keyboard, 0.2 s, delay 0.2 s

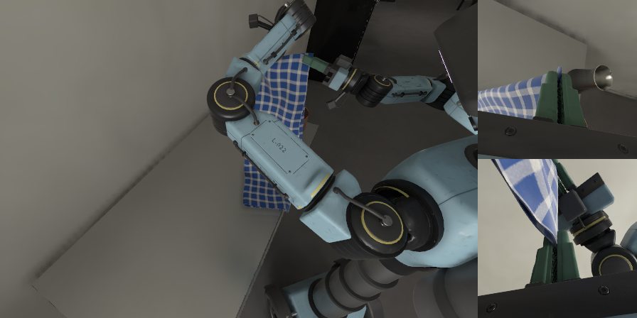R 202 263 652, -85 -24 47, -47 -9 -88, 3. L 49 299 725, -45 71 54, 44 -35 83, 3. Camera 743, -1 73 68, 100 1 0

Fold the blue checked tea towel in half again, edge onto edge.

R> a12 r13 s11 x3 L> a11 r14 s11 j1 x3
